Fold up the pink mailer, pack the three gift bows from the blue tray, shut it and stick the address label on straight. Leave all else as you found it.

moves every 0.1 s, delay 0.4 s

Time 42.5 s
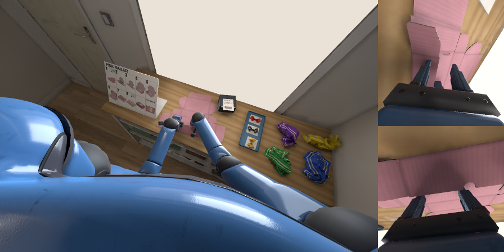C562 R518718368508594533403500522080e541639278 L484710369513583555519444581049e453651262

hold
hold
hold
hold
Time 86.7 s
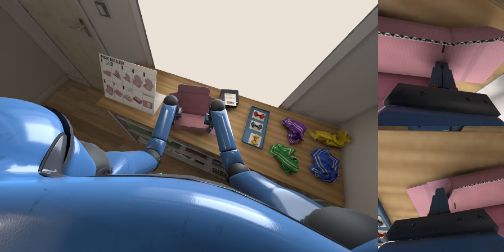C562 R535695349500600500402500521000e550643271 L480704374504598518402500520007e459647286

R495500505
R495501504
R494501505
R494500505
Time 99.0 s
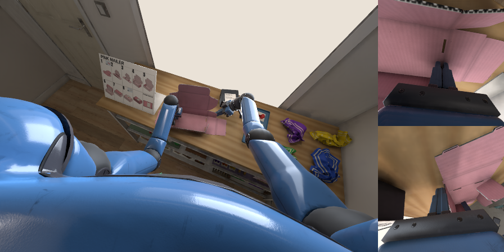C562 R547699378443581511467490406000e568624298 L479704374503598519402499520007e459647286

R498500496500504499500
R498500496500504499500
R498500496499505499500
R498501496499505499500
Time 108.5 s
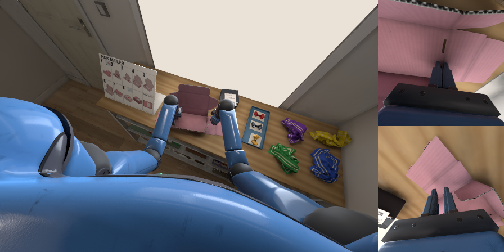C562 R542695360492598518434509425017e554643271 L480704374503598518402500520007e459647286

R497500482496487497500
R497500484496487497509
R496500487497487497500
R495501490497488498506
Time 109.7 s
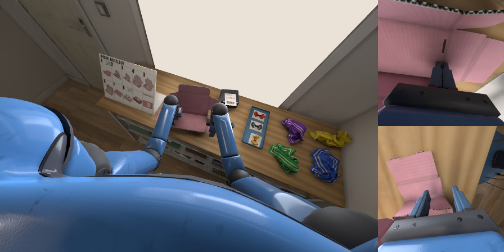C562 R537694343499600501483501402055e551645265 L480704374503598518402500520007e459647286

hold
R500500501500501500497
hold
R500501501500500500500
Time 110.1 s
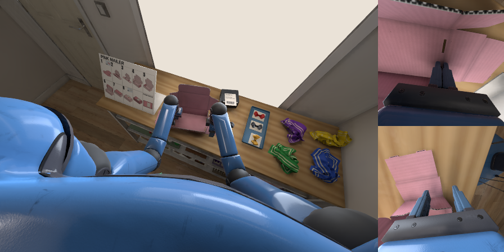C562 R536694343500600500484500401055e551645266 L480704374503598518402500520007e459647286

hold
hold
hold
hold
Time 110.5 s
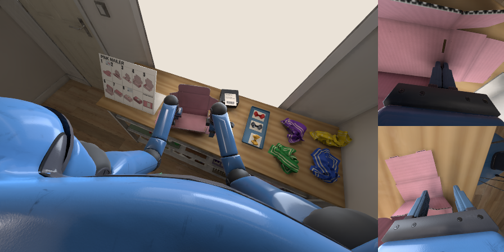C562 R536694343500600500483500401058e551645266 L480704374503598518402500520007e459647286

R499500501
R497500501
R495500501
R494501501
R494501501
R495500501
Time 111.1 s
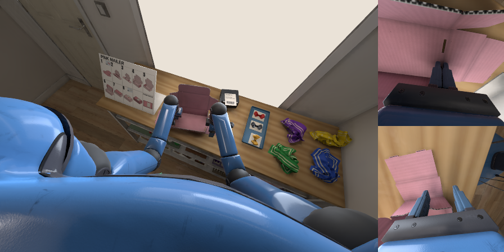C562 R536694344500600500483500401057e551645266 L480704374503598518402500520007e459647286

R495500501
R495500501
R494500501
R494501502
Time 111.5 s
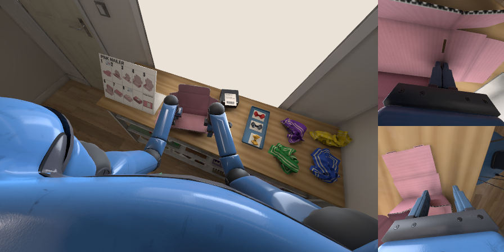C562 R534694344500600500483500401057e551645266 L480704374503598518402500520007e459647286

R494501502500500500503
R495500502
R495500502
R495500502500500500497
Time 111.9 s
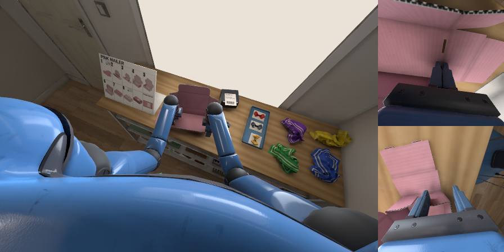C562 R531694344500600500483500401057e550645267 L480704374503598518402500520007e459647286

R495500502
R494500503
R494501503500500501495
R495501503
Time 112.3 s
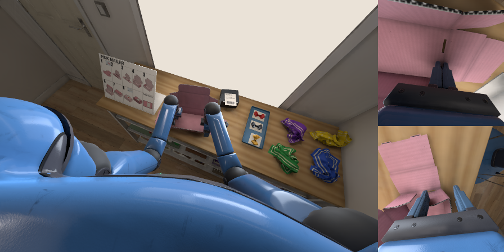C562 R529694344500600500483500401060e549644267 L480704374503598518402500520007e459647286

R495501503
R495500504499499500495
R495500504
R495501503500500500495
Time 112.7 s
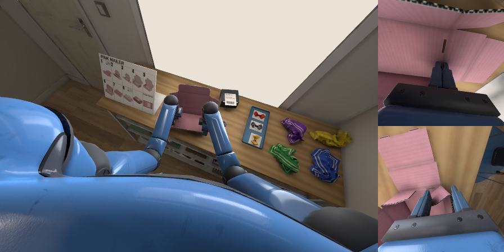C562 R526694345499600501483501401050e548644268 L480704374503598518402500520007e459647286

R495501504
R495501504
R495501504500500500494
R495501503
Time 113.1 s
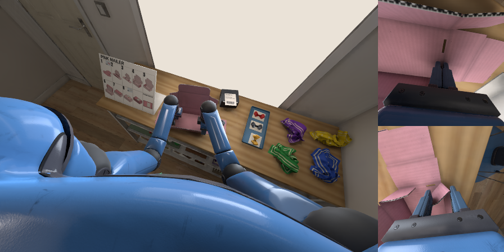C562 R524694346500600500484500401041e547643270 L480704374503598518402500520007e459647286

R495501503500500500493
R496501502
R497501502500500500495
R497501501
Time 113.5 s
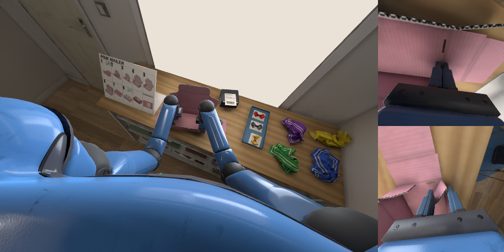C562 R522695347500600500483500401034e546642272 L480704374503598518402500520007e459647286

R498501501500500500494
R498501501
R499501500500500500496
R499501500
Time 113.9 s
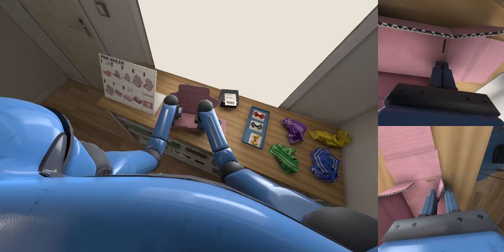C562 R520695348500600500483500401023e545642272 L480704374503598518402500520007e459647286

hold
R500501500500500500497
hold
hold
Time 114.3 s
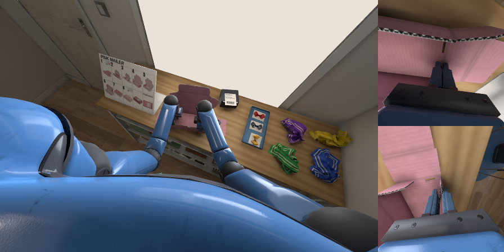C562 R520695348500600501483501401013e545642272 L480704374503598518402500520007e459647286

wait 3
R500501500499500500505
hold
hold
R500500501
R500500501500500501505
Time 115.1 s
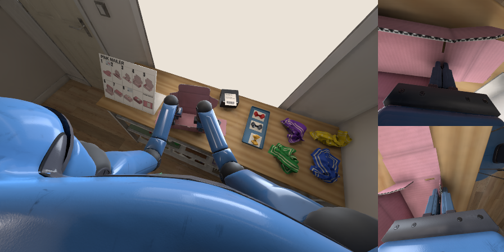C562 R520695347500600501483501401011e545642272 L480704374503598518402500520007e459647286

R500500501500500501496
hold
hold
hold
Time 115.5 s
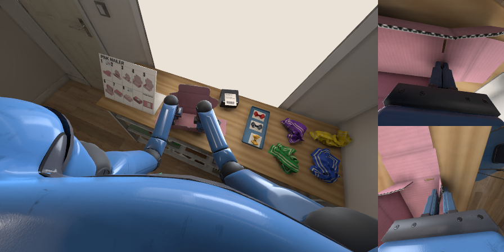C562 R520695347500600500483500401016e545642272 L480704374503598518402500520007e459647286

hold
hold
hold
R500500502500500500508
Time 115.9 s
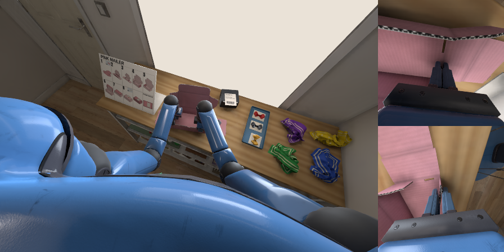C562 R520695347499600500483500401012e545642272 L480704374503598518402500520007e459647286

R500500503
R500500504500499499516
R500500505
R500501506500500500513
R501501506
R501501505500500500508
R501500505
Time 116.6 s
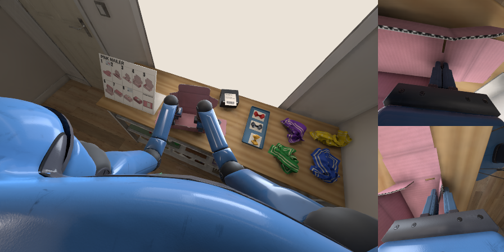C562 R520695348500600500483500401025e545641273 L480704374503598518402500520007e459647286

R501500505500500500509
R501500506
R501500506500500500508
R501500505
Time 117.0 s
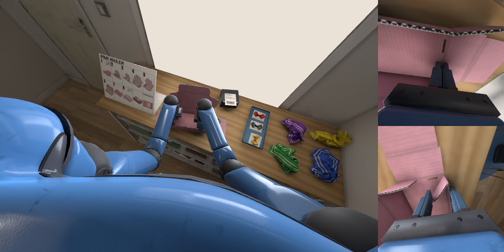C562 R520695350500600500484500401046e544640275 L480704374503598518402500520007e459647286

R502500505500500500506
R502501505
R501501504
R500500503
